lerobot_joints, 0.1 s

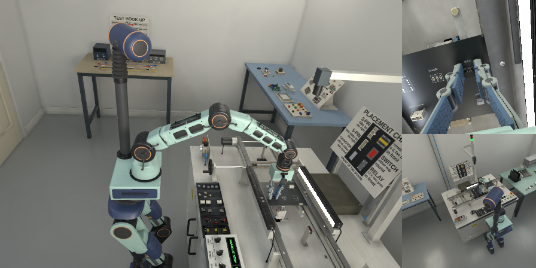R joints 7 53 0 65 2 62 -98, 660 -74 124, 1 2 -100, -100 0 -1, 19. Torso joints 377. Base. Camera 118 -1007 1066, 13 84 -53, 99 -10 9
{"j1.pos": 7.2, "j2.pos": 53.3, "j3.pos": -0.1, "j4.pos": 64.9, "j5.pos": 1.5, "j6.pos": 61.7, "j7.pos": -98.2, "grip.pos": 14, "t1.pos": 377.2, "forward.pos": 0.0, "left.pos": 0.0, "turn_left.pos": 0.0}

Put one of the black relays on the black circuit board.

{"j1.pos": 7.1, "j2.pos": 53.5, "j3.pos": 0.3, "j4.pos": 64.8, "j5.pos": 1.9, "j6.pos": 61.8, "j7.pos": -98.2, "grip.pos": 7, "t1.pos": 377.1, "forward.pos": -0.1, "left.pos": 0.0, "turn_left.pos": 0.0}
